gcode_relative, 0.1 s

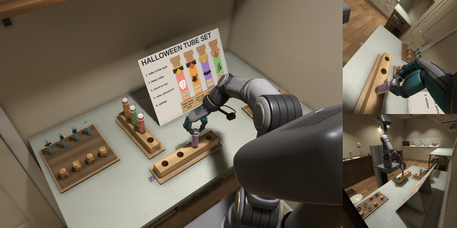R 415 -82 152, 0 -1 -100, 41 91 -1, 18, tips 14 22 104, 21 51 105, 5 53 105. Base. Camera -75 363 960, 55 -38 -74, -57 -82 0

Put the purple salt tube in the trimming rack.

G91 G1 X0.0 Y0.0 Z0.0 A0.0 B0.0 C9.0 S3.2
